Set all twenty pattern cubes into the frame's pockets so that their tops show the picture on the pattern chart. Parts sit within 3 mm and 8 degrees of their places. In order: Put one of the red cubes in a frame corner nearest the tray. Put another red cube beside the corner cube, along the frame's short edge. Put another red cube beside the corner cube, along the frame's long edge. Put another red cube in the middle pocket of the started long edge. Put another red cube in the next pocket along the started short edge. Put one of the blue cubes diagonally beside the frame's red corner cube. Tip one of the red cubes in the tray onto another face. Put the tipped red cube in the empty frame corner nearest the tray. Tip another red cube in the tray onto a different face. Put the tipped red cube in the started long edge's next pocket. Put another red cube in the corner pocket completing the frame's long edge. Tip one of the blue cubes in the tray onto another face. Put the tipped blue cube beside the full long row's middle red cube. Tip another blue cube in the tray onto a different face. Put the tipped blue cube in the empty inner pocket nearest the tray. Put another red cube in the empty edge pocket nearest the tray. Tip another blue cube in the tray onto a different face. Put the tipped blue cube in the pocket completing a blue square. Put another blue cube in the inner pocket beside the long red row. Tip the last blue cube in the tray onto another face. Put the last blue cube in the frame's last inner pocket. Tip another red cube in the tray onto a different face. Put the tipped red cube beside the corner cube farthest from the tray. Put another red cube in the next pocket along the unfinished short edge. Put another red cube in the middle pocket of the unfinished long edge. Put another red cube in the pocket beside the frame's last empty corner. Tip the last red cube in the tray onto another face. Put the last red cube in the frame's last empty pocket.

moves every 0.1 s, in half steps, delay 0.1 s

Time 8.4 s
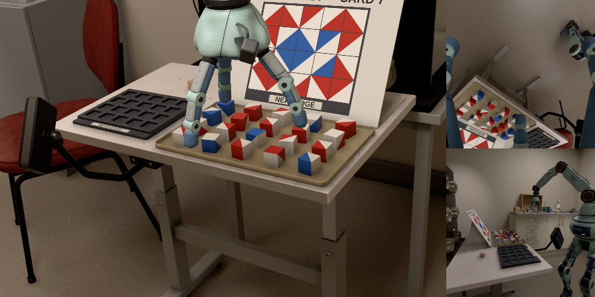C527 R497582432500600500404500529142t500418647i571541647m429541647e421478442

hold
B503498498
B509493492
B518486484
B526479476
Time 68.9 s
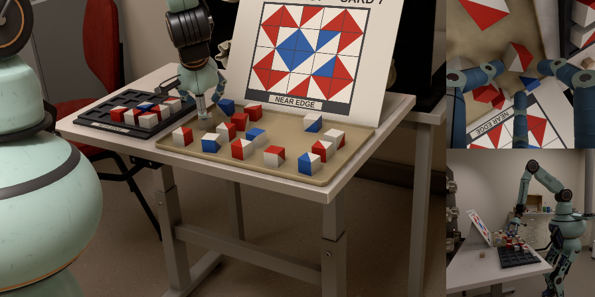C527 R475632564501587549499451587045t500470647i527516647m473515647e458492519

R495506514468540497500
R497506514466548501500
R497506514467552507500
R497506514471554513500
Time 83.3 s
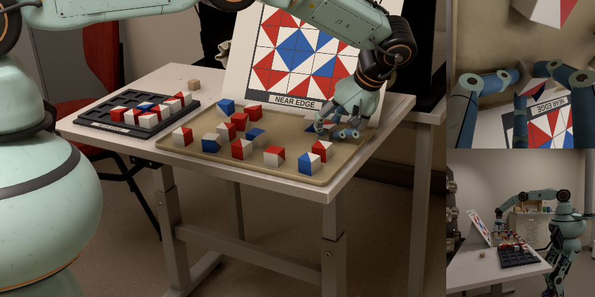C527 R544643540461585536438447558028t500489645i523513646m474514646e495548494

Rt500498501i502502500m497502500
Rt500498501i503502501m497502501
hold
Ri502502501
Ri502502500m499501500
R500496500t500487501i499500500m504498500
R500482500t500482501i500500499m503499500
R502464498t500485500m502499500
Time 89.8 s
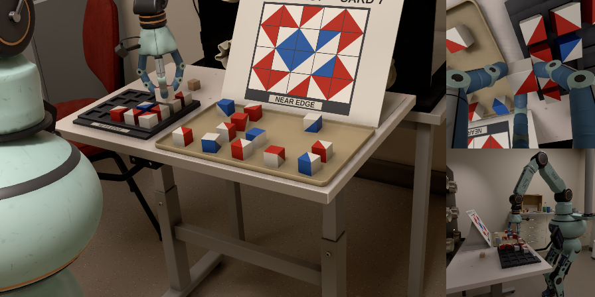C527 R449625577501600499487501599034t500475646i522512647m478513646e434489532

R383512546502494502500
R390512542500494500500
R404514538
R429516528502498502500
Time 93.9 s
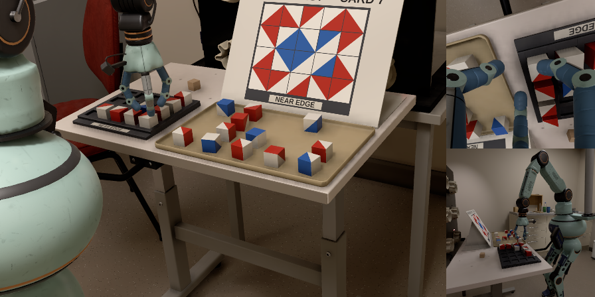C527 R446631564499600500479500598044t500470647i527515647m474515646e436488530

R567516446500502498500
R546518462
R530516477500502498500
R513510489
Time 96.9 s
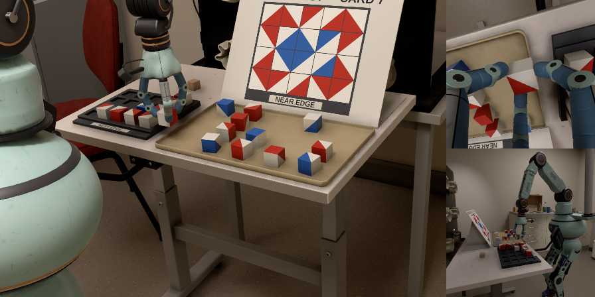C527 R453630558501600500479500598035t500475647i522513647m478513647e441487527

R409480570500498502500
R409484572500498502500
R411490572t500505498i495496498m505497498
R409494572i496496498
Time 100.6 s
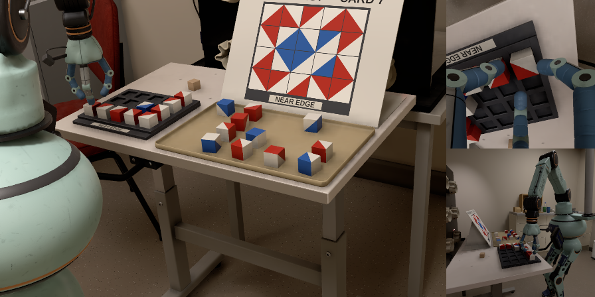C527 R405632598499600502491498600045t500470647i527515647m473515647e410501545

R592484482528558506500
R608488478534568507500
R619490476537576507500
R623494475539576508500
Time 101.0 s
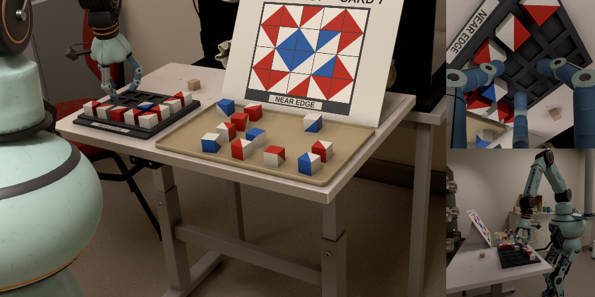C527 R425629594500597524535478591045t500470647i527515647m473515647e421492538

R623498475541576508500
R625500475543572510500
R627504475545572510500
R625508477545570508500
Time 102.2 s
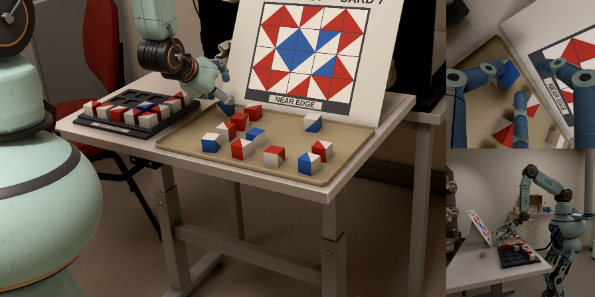C527 R485633585543562566590461479045t500470647i527515647m473515647e453507534

hold
hold
R500518504
R502536504500498500500
R503538506
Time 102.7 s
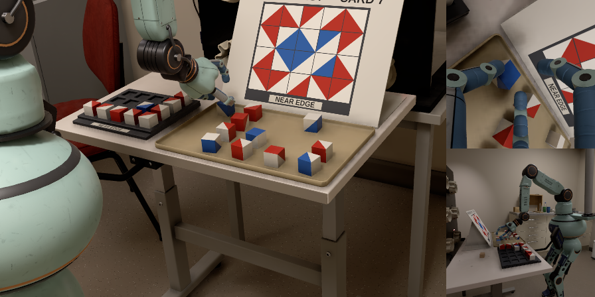C527 R485634585543562566589461479045t500470647i527515647m473515647e453508535

R504530504
R502516502
hold
R500500500
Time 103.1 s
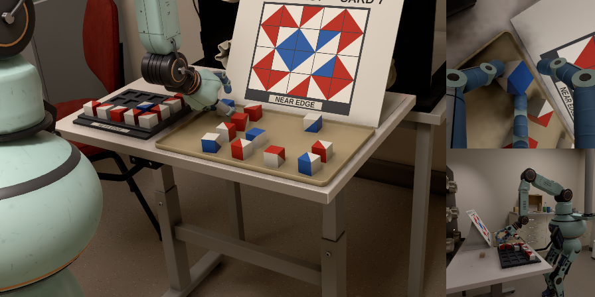C527 R485640586542562566590461480045t500470647i527515647m473515647e455515537

hold
Rt500506500i494497500m505497500
hold
Rt500506500i494497500m505497500
Rt500501499i494497499m501499499
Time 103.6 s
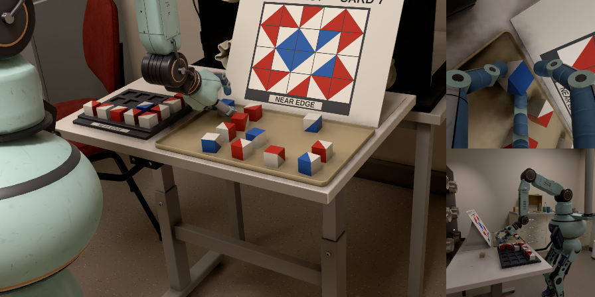C527 R485640586542562566590461480036t500474647i522513647m477514647e455515537

Ri494497499
Ri495497499
Ri495498500
Ri496498500
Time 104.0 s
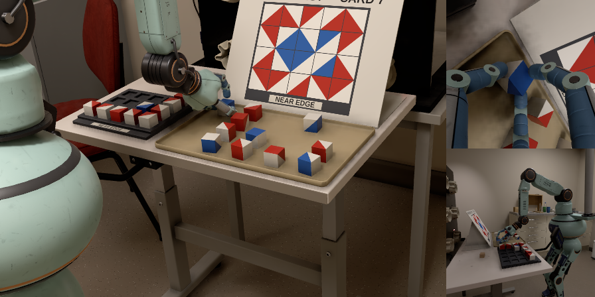C527 R485640586542562566590461480032t500474646i516509646m476514647e455515537

Ri496498500
Rt500500501i496497500
Ri496497500
Ri496497500
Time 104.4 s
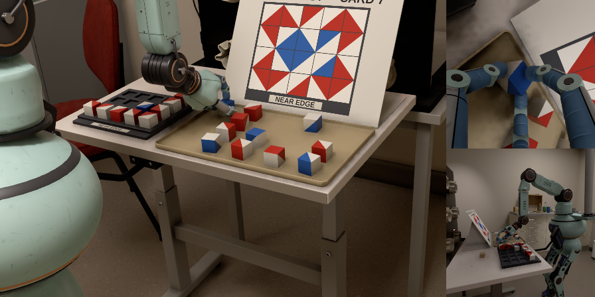C527 R485640586542562566590461480029t500474647i512507647m476514647e455515537

Rt500500499i495498500
Rt500504498i498499498m503499499
R500500500t500506498i497498497m505497498
R500490500
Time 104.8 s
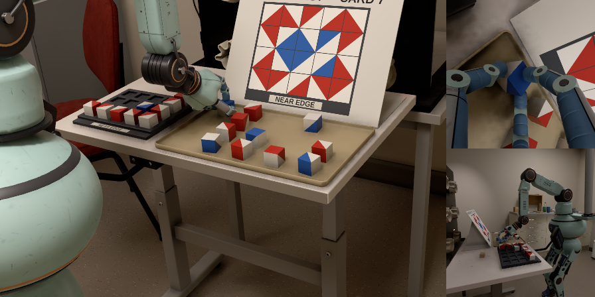C527 R485640586542562566590461480026t500474646i509505647m477514646e455515537

R500480500t500504499
R498480498494498501500
R494488495488494505500i499500500m504496499
R493490493477490506500
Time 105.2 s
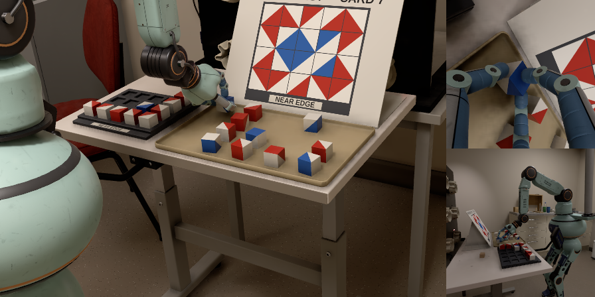C527 R485637585541564565590461482024t500476646i508505645m477514646e454511536

R491494489469486509500
R489494487463482511500
R487496485459478510500i498499500m504495498
R485496485455476510500t500504499i498499499m505494497
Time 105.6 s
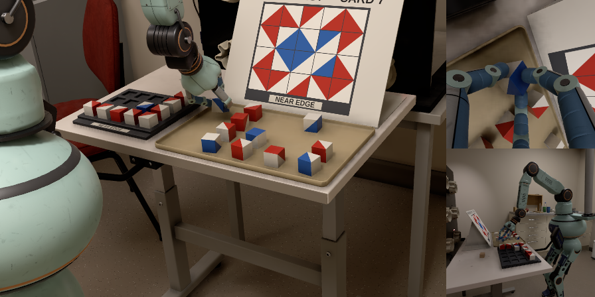C527 R482636583530580552594465501024t500476646i508505645m477514647e452503532

R485498487453474508500i497499499
R485498487453474508500
R485500487453474508500t500505498i498500499m504495498
R485502487453474506500
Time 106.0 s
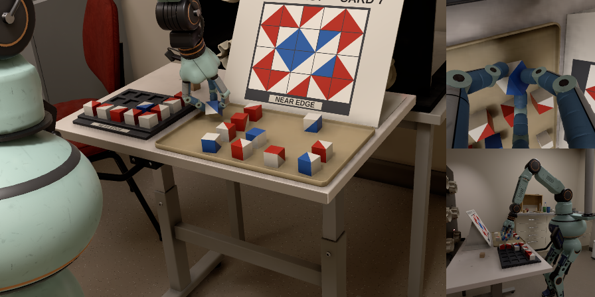C527 R479636579516595526592476530023t500475647i507504645m478513646e450498531

R485504487451472506500
R485504489447472505500
R485508489447474503500i500499500m505495498
R483510488447474503500
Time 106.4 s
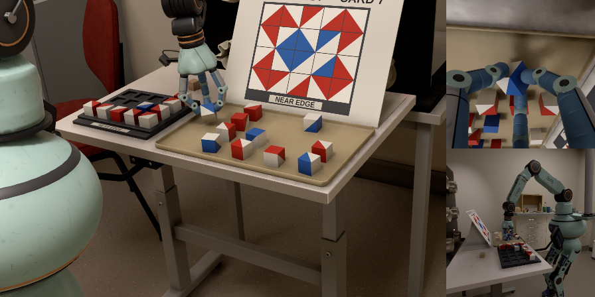C527 R476637575511599493584495554023t500476646i507505645m477513646e447501535

R483510488447476503500
R485510489452478502500
R487512491458482500500
R491512493470488499500
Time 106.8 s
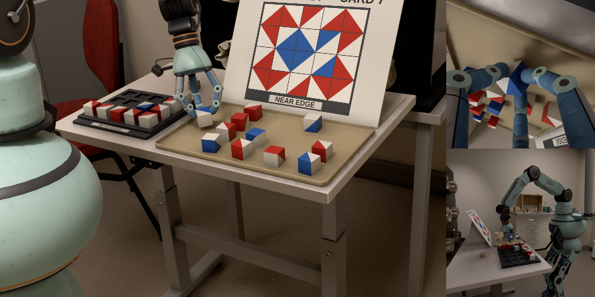C527 R472639571513590460573519566023t500476646i508505645m477513646e444514543

R494510495482494498500t500504499i500501500m504496498
R496514498490498499500
R498518500
R500514500
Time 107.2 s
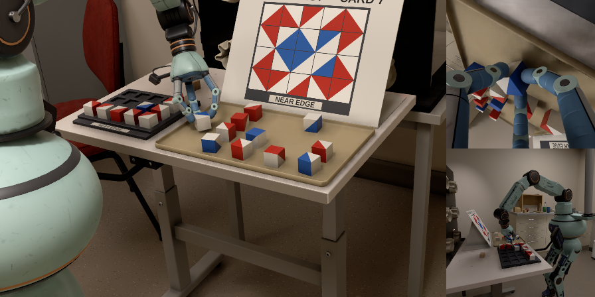C527 R471642570515585449570527566024t500476647i508505646m477513646e442523547

hold
hold
hold
Rt500498500i502501500m499501500
hold
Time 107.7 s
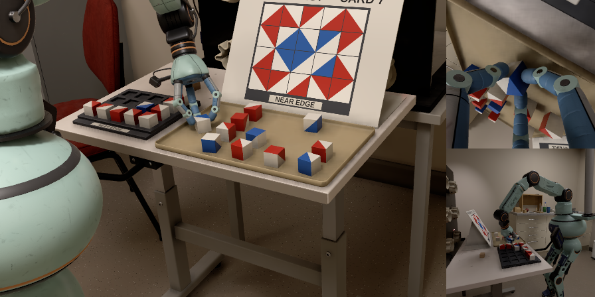C527 R471643570516585449570527566024t500476647i508505646m477514646e442524548

Rm498501500
Rt500498500
Ri502501500m498500500
Rt500498500m498501500
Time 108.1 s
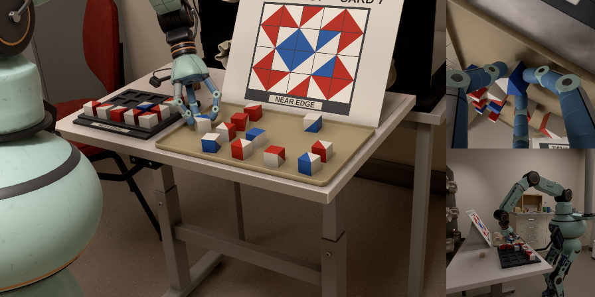C527 R471643570516585449570526566029t500473647i510506646m475515646e442524548

Rt500498500i502500501m498501500
Rt500498500i501500501m497501500
Rt500497500m497501501
hold
Rt500497500
Rt500497500m499501500
R500496500t500501500i513507501m502499500
R500482502i515508500
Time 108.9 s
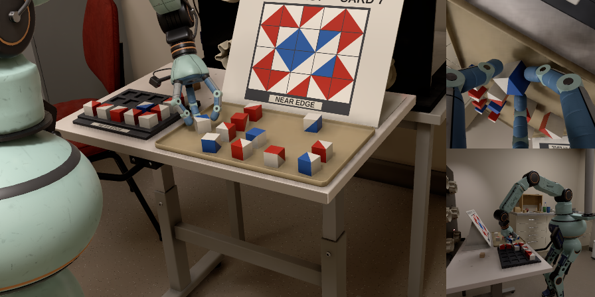C527 R471643570516585449570526566037t500467647i512507646m471516647e442524547

R498464504
R498450504
R500444504500500502500
R500464498505496507500
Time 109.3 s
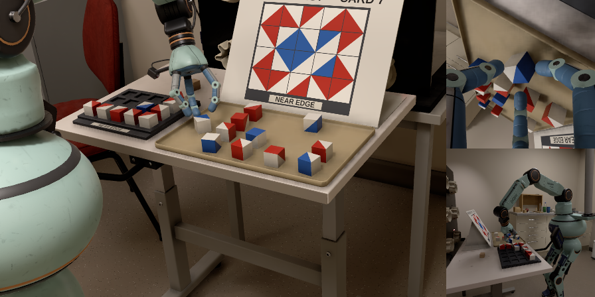C527 R471636571516585450570526566045t500469647i526515646m473515647e441519546

R503486494515494513500
R505500488524490522500
R505506484532486525500
R506508480540482524500
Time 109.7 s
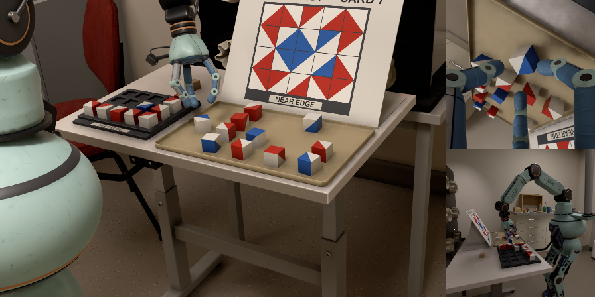C527 R471632570509591459565526572045t500469647i527515646m473515647e443510541

R506508478544482520500
R506508480539484512500
R505508484532486505500
R503508490522490500500
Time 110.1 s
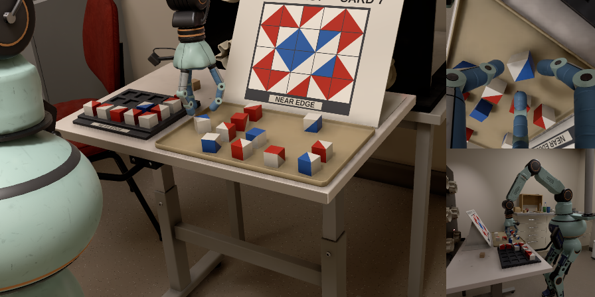C527 R472634566499599488552510585045t500469647i527515646m473515647e448499532

R503504492514494497500
R500502496506496499500
hold
hold
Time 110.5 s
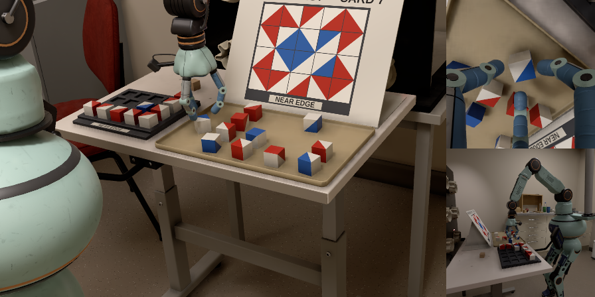C527 R473635565500600500547500588045t500469647i527515646m473515647e450496529

hold
R500514500
R498528500500498500500
R500530500
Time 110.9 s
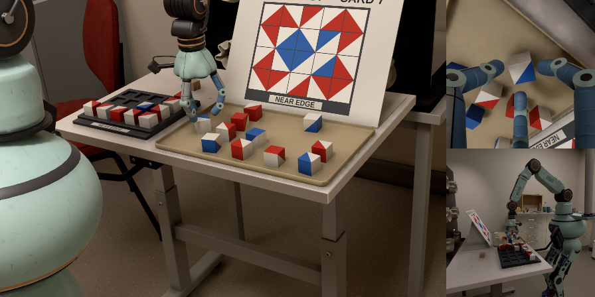C527 R473637565500600500546500589045t500469647i527515646m473515647e450497530

R500524500
hold
hold
R500500500
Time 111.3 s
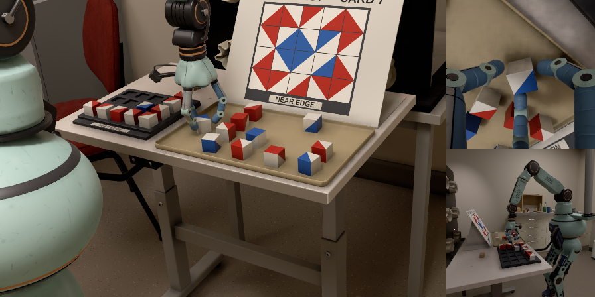C527 R472641565500600500546500589045t500469647i527515646m473515647e451500532

hold
Rt500505500i496498500m505497500
hold
Rt500506500i496498500m505497500
Rt500505500i496498500m506497500
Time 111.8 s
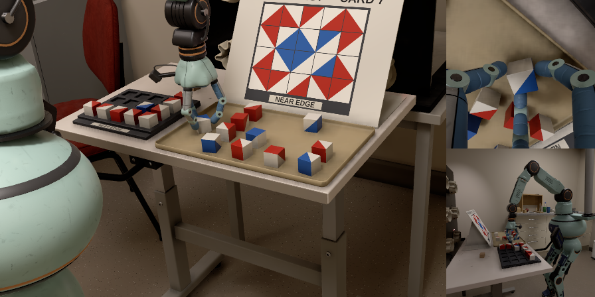C527 R472641565500600500546500589037t500474647i524514647m477513647e451500532

Rt500501500i498499500m501499499
Rt500504498i496497498m505497497
R500498500t500505497i494496497m507496496
R500482500t500505498
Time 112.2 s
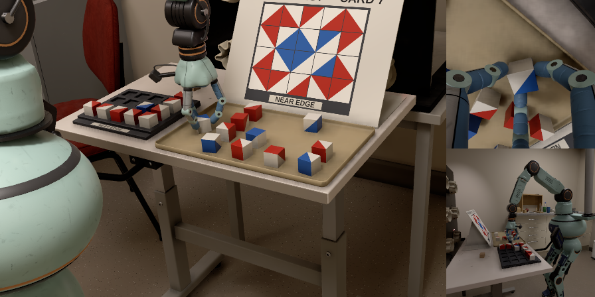C527 R472641565500600500546500589035t500475647i523513647m478513647e451500532

R498466502i495497498m506496498
R485458509500494500500
R468458521500486500500
R447462535500476500500
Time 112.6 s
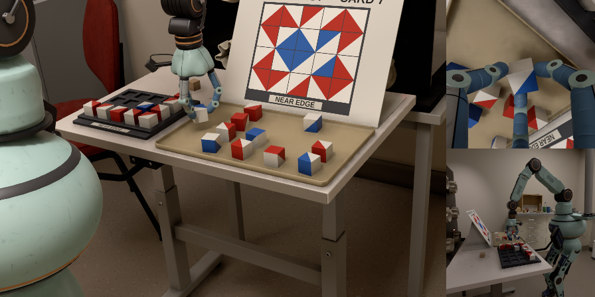C527 R470634566500600500543500590034t500475647i523513646m478512646e449496530

R427466548498466500500
R410470560500460500500
R404478564500458502500
R400488567500456502500
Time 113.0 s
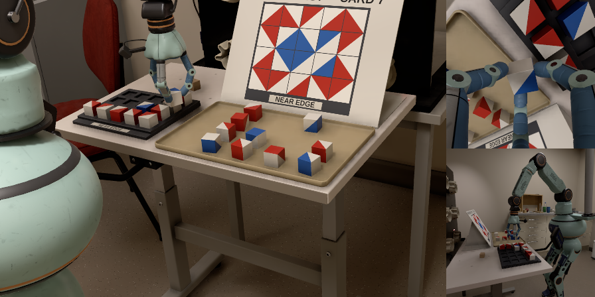C527 R454627577501600500518500598034t500475647i523513646m478512647e439491532

R402498566500458500500
R410508558500462500500
R427514550500468502500
R449520536500478502500
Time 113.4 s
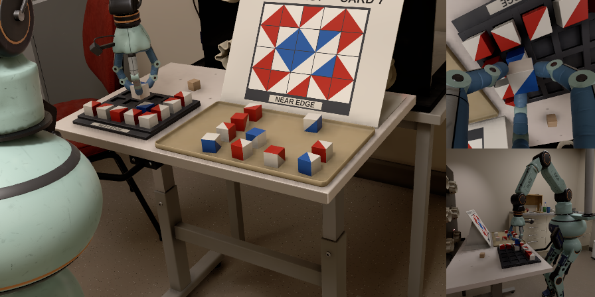C527 R433627591501600499488501599034t500475647i523513646m478512647e427494538

R470522521502488500500
R485516509502494500500
hold
hold
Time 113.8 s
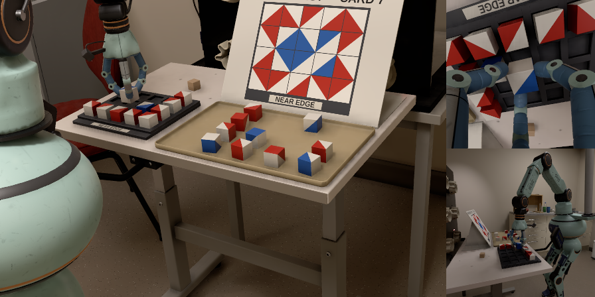C527 R428631595501600500479500598034t500475647i523513646m478512647e423498542

hold
R502518500500500504500
R504532500497500506500
R504534500497500506500
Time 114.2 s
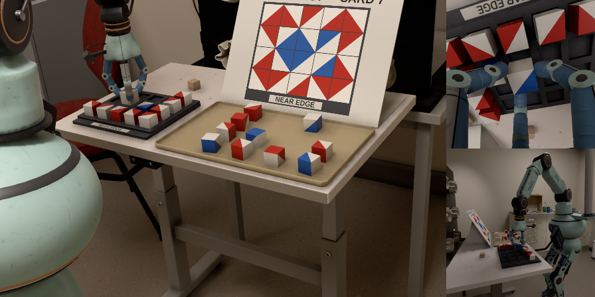C527 R428633594499600499480500598034t500475647i523513646m478512647e423499542

R502524500
R500518500
R500514500m505496498
R500512500
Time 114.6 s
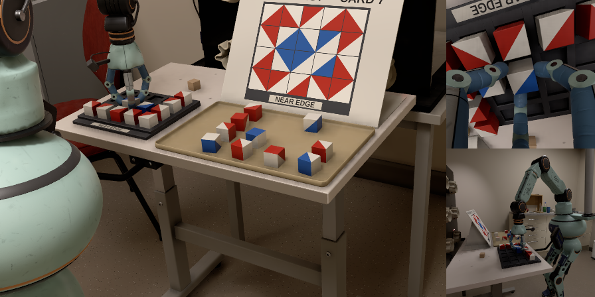C527 R428638595497600499479501598034t500475647i523513646m478512647e425504545

R500508500
R500504500
hold
hold
R500500502t500504499i496498499m504497499
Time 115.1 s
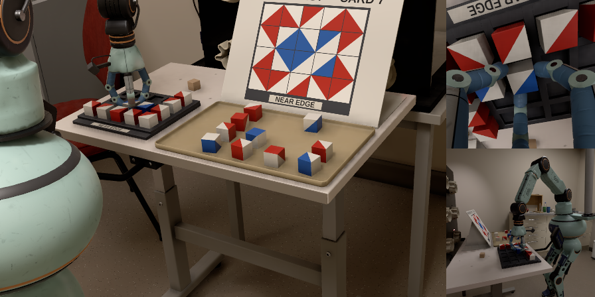C527 R428640595497600499479501598034t500475647i522513646m478512647e425505546

Rt500501500i499499500m501499500
R500500502t500499500i501501500m499501500
Rt500497500i503502500m497502500
Rt500496500i504502500m496502500
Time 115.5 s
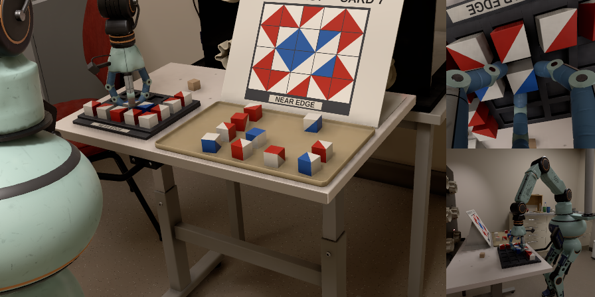C527 R428640595497600499479501598037t500473647i523513647m477513647e425505546

Ri502501500
hold
hold
hold
R500476500
